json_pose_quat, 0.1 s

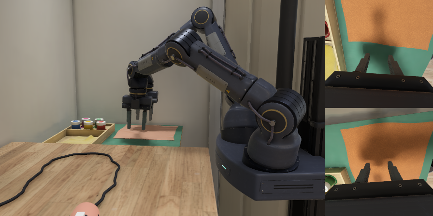R 436 -383 60, 5 -1 -100, -99 16 -5, 46. L 467 -211 59, 5 0 -100, -98 17 -5, 47. Base. Camera 434 1077 362, -5 -98 -17, -100 5 0
{"right": {"position": [0.436, -0.383, 0.060], "rotation": [0.018, -0.647, 0.762, -0.019], "gripper": 0.046}, "left": {"position": [0.467, -0.211, 0.059], "rotation": [0.019, -0.645, 0.763, -0.019], "gripper": 0.047}, "base": [0.000, 0.000, 0.000]}

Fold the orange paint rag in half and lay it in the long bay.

{"right": {"position": [0.413, -0.420, 0.055], "rotation": [0.003, -0.647, 0.762, -0.003]}, "left": {"position": [0.444, -0.248, 0.053], "rotation": [0.004, -0.646, 0.764, -0.004]}}
